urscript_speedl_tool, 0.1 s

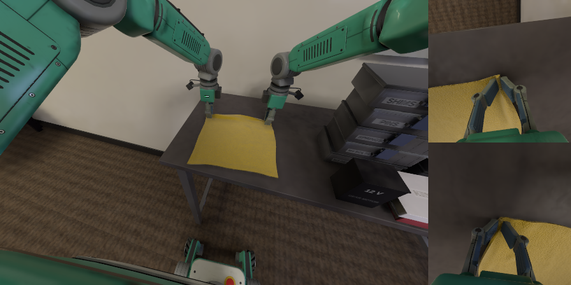R 223 377 470, 0 100 0, -18 0 -98, 9. L -20 377 514, 0 100 1, 18 -1 98, 5. Base. Camera 1112, 0 74 68, 100 0 0

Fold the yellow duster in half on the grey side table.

speedl(in_tool([-0.002, -0.008, -0.010, 0.00, 0.00, 0.00]), a=5) # right
rq_move(245) # right
speedl(in_tool([0.000, 0.000, 0.000, 0.00, 0.00, 0.00]), a=5) # left
rq_move(255) # left
set_base([0.000, 0.000, 0.00])
